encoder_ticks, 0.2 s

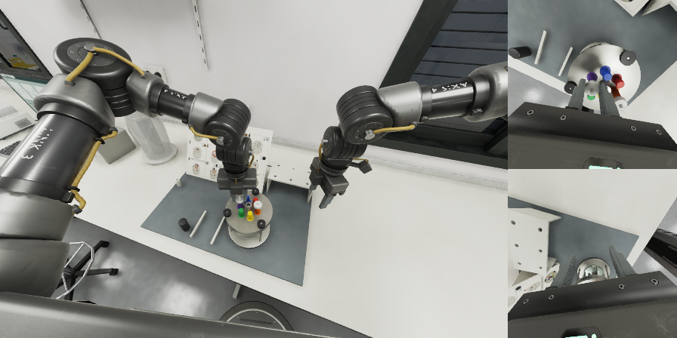R joints 114 22 -115 118 -66 13 76, 461 -161 240, 0 0 -100, -96 -29 0, 60. L joints 108 12 -111 113 -68 9 16, 450 90 207, 0 0 -100, 11 -99 0, 25. Torso joints 884. Base. Camera 130 8 682, 69 7 -72, 10 -99 0
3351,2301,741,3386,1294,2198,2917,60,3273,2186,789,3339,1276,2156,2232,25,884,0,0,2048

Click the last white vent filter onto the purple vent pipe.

3350,2301,740,3383,1294,2199,2914,60,3266,2187,784,3336,1278,2149,2228,0,884,0,0,2048
